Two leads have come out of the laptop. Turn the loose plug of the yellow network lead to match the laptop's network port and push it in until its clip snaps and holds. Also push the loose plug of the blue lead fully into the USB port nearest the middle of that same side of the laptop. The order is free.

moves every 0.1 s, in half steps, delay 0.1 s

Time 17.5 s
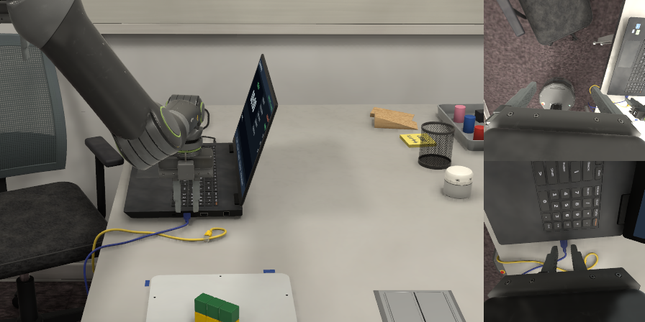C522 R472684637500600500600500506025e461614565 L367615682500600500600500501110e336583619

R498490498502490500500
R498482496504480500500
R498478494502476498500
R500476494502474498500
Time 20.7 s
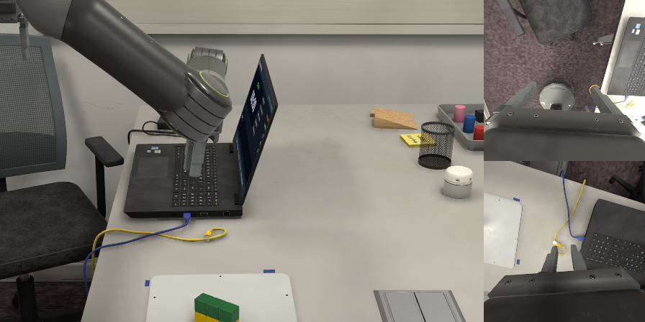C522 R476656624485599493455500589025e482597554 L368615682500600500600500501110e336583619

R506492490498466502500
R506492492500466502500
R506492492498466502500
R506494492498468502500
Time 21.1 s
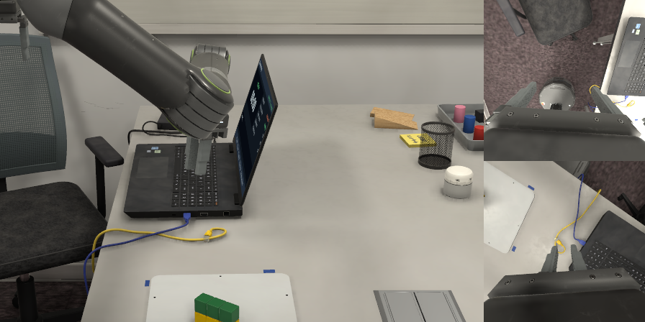C522 R478655623486598488433500574025e483597556 L368615682500600500600500501110e336583619

R508494492498468502500
R508494494498468500500
R508494496498470500500
R506496494498472502500
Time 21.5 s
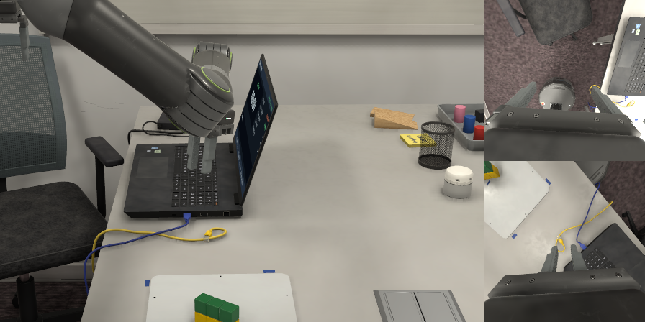C522 R480655622488598483419500558025e483597557 L368615682500600500600500501110e336583619

R508496494498472502500
R508496496498472500500
R508498496498472500500
R508498496498474500500
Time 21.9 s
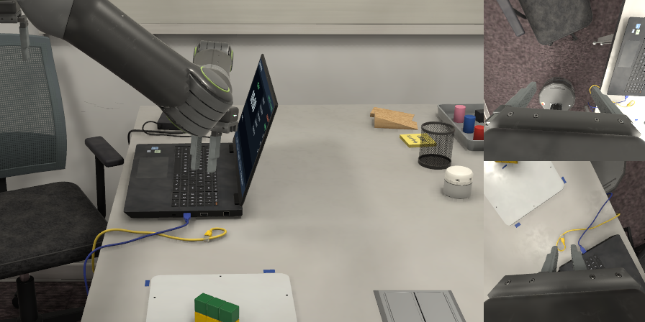C522 R482654621491597479408500539025e482597559 L368615682500600500600500501110e336583619

R508496498498476500500
R506496498498478500500
R502498498500486500500
hold
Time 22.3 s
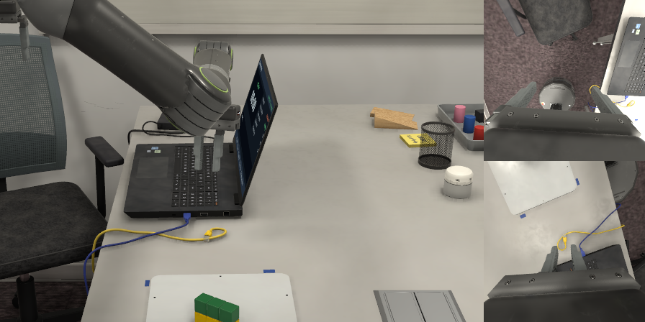C522 R484654621495597477402500521025e481598560 L368615682500600500600500501110e336583619

hold
R498498496 L498500496
R498506496e496510506 L498506496e500502504
R498518498e496524508 L496520498e500516504
R498532498e496538508 L496534498e500530504
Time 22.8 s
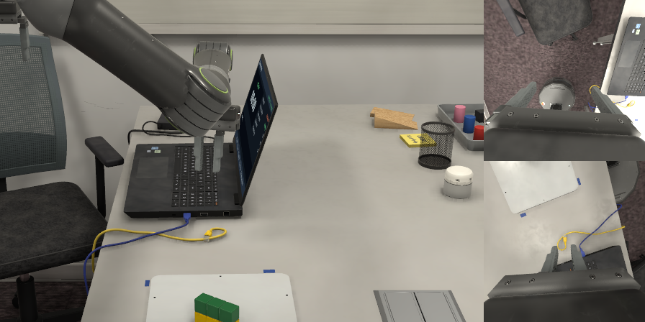C522 R484656621495597477402500521025e481600560 L368616681500600500600500501110e336585619

R498544498e494546508 L498544498e500536504
R498550498e492550508 L498550498e500538502
R498542498e494546508 L498544496e500538502
R498538498e496544508 L498540496e500536502
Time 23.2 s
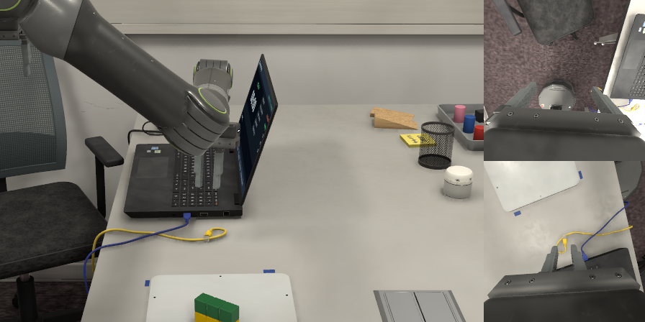C522 R484666621495597477402500521025e481610560 L367627682500600500600500501110e336595619

R498536498e498542508 L498536496e500534504
R498538498500500500500e496544508 L498538496e500536504
R500538498e498544508 L498538498e500536504
R500540498e498544506 L498540498e500536504
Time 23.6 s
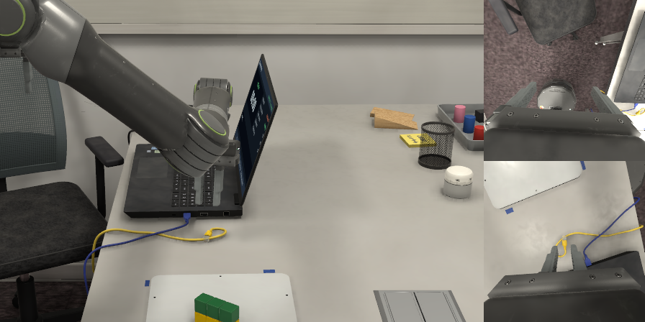C522 R484675621495597477402500521025e481619560 L368636681500600500600500501110e336604619

R498538498e498542506 L496538498e500536504
R498532498e500540506 L496534496e500534504
R498522498e504534506 L498522496e500528506
L498508498
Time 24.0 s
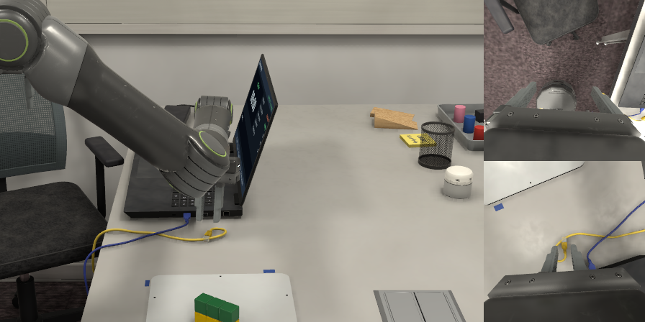C522 R484683621495597477402500521025e481627560 L367644681500600500600500501110e336613619

L498500498
hold
hold
R498500498
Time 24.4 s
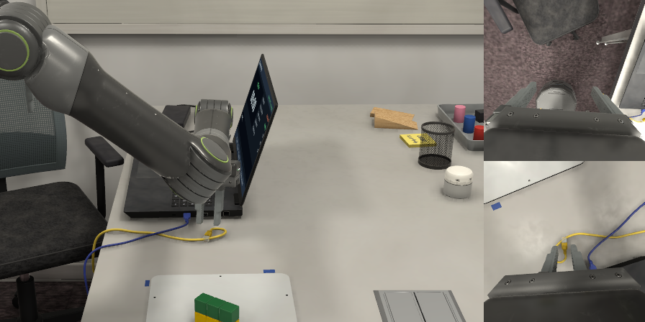C522 R484684621495597477402500521025e482627560 L367644682500600500600500501110e336613619

R498500498500500500503
R498504498
R498508500
R498508500500502500500
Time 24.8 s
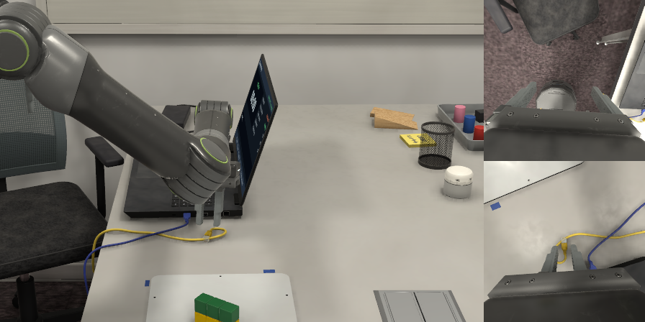C522 R484685621495597477402500521025e481628560 L368645682500600500600500501110e336613619

R500508500500502500494
R500508500
R498510500500502498493
R498510500
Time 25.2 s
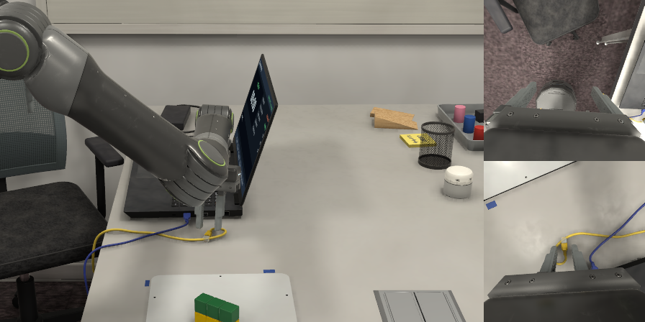C522 R484687621495597476403500523028e480630561 L368645682500600500600500501110e336613619

R498508498
R500506498500500500500
R500504498
R498502498
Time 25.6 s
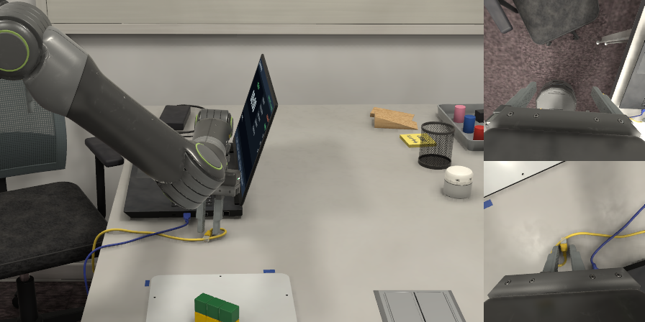C522 R484689622495597476403500523021e479630561 L367645682500600500600500501110e336613619

R498502498
R498504498
R498504498
R498502498
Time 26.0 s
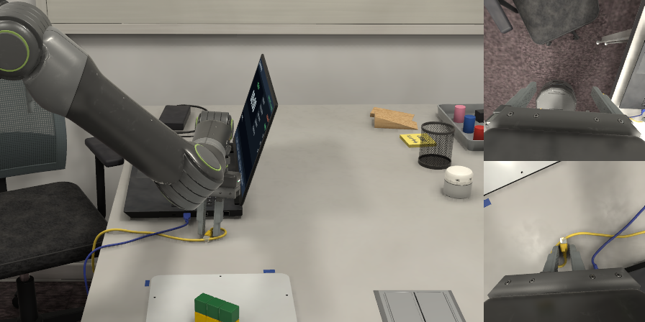C522 R484690622495597476403500523021e478631562 L367645682500600500600500501110e336613619

R498498498
hold
hold
hold
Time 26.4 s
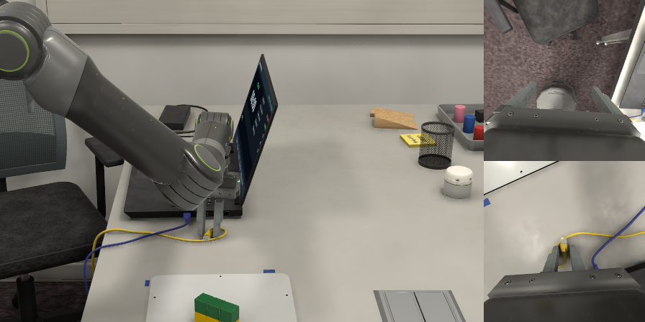C522 R484690622495597476403501523021e478631562 L368645682500600500600500501110e336613619

hold
hold
R498500498500500500496
R496500498500500500479
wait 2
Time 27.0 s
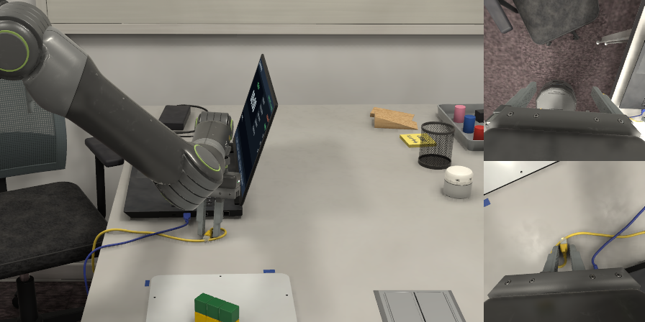C522 R484690622495597476403501523021e478631562 L367645682500600500600500501110e336613619

hold
hold
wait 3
R496494494
R494488490500500502500
